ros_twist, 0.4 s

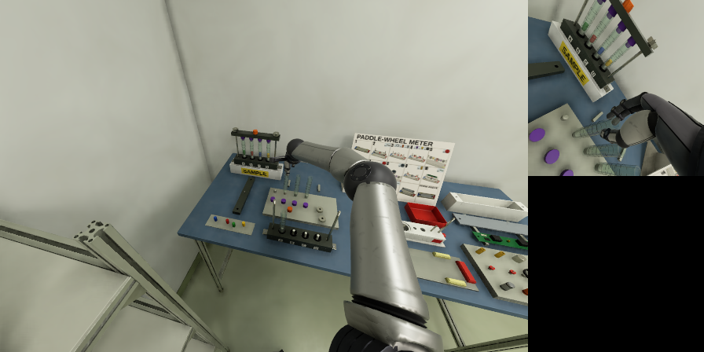R 655 -387 1013, 0 0 -100, 89 -46 0, 15, tips 13 24 105, 20 52 106, 5 52 106, -8 35 50. Base. Head -24 40. Camera 130 -37 1508, 70 -31 -64, -41 -91 0

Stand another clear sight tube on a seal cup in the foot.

twist: {linear: {x: -0.176, y: 0.062, z: 0.071}, angular: {x: 0.15, y: 0.26, z: -0.09}}
gripper: {position: 0.000}
thumb: {thumb_x: 0.000, thumb_y: 0.000, thumb_z: 0.000}
index: {index_x: 0.000, index_y: 0.000, index_z: 0.000}
middle: {middle_x: 0.000, middle_y: -0.004, middle_z: -0.002}
ring: {ring_x: 0.000, ring_y: 0.002, ring_z: -0.002}
cmd_vel: {linear: {x: 0.000, y: 0.000}, angular: {z: 0.000}}
head: {pan: 0.00, tilt: 0.00}
